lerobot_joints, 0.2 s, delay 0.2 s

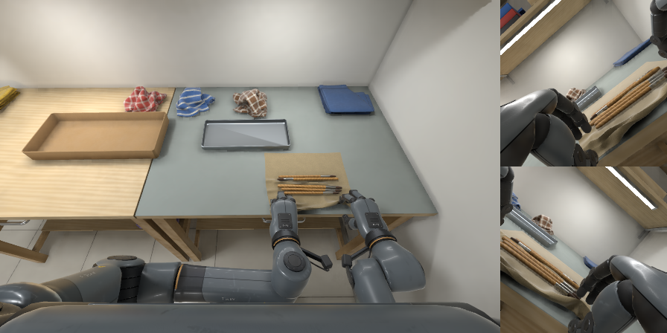R joints -47 13 -11 129 -6 -15 14, 389 -286 37, 50 0 -86, 86 0 50, 31, tips 17 23 123, 26 70 124, 6 71 124, -13 40 67. L joints 21 14 -88 98 -47 -90 96, 388 -100 36, 50 0 -87, -87 0 -50, 24, tips 17 -26 123, 25 -67 125, 6 -67 125, -13 -40 67. Torso joints 664. Base. Head 0 54. Camera 123 0 629, 58 0 -81, 0 -100 0
{"right_j1.pos": -47.2, "right_j2.pos": 13.0, "right_j3.pos": -10.9, "right_j4.pos": 129.4, "right_j5.pos": -6.3, "right_j6.pos": -15.0, "right_j7.pos": 13.6, "right_grip.pos": 33, "right_thumb_x.pos": 16.8, "right_thumb_y.pos": 22.7, "right_thumb_z.pos": 123.3, "right_index_x.pos": 25.7, "right_index_y.pos": 70.4, "right_index_z.pos": 124.5, "right_middle_x.pos": 5.6, "right_middle_y.pos": 70.8, "right_middle_z.pos": 124.5, "right_ring_x.pos": -13.1, "right_ring_y.pos": 40.5, "right_ring_z.pos": 66.6, "left_j1.pos": 20.6, "left_j2.pos": 14.4, "left_j3.pos": -88.1, "left_j4.pos": 98.5, "left_j5.pos": -46.7, "left_j6.pos": -89.7, "left_j7.pos": 96.3, "left_grip.pos": 25, "left_thumb_x.pos": 17.0, "left_thumb_y.pos": -26.3, "left_thumb_z.pos": 123.4, "left_index_x.pos": 25.3, "left_index_y.pos": -66.8, "left_index_z.pos": 124.5, "left_middle_x.pos": 5.6, "left_middle_y.pos": -67.5, "left_middle_z.pos": 124.8, "left_ring_x.pos": -13.1, "left_ring_y.pos": -40.4, "left_ring_z.pos": 67.0, "t1.pos": 663.8, "forward.pos": 0.0, "left.pos": 0.0, "turn_left.pos": 0.0, "pan.pos": 0.0, "tilt.pos": 54.4}

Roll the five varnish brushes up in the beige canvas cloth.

{"right_j1.pos": -46.5, "right_j2.pos": 13.0, "right_j3.pos": -10.6, "right_j4.pos": 127.6, "right_j5.pos": -5.9, "right_j6.pos": -13.9, "right_j7.pos": 13.5, "right_grip.pos": 39, "right_thumb_x.pos": 16.8, "right_thumb_y.pos": 19.4, "right_thumb_z.pos": 123.3, "right_index_x.pos": 25.7, "right_index_y.pos": 73.8, "right_index_z.pos": 124.5, "right_middle_x.pos": 5.6, "right_middle_y.pos": 74.3, "right_middle_z.pos": 124.5, "right_ring_x.pos": -13.5, "right_ring_y.pos": 40.2, "right_ring_z.pos": 66.3, "left_j1.pos": 20.1, "left_j2.pos": 14.3, "left_j3.pos": -88.5, "left_j4.pos": 97.2, "left_j5.pos": -47.1, "left_j6.pos": -89.1, "left_j7.pos": 97.4, "left_grip.pos": 23, "left_thumb_x.pos": 17.0, "left_thumb_y.pos": -28.2, "left_thumb_z.pos": 123.4, "left_index_x.pos": 25.3, "left_index_y.pos": -65.8, "left_index_z.pos": 124.5, "left_middle_x.pos": 5.6, "left_middle_y.pos": -66.5, "left_middle_z.pos": 124.8, "left_ring_x.pos": -13.1, "left_ring_y.pos": -40.4, "left_ring_z.pos": 67.3, "t1.pos": 663.8, "forward.pos": 0.0, "left.pos": 0.0, "turn_left.pos": 0.0, "pan.pos": 0.0, "tilt.pos": 54.4}
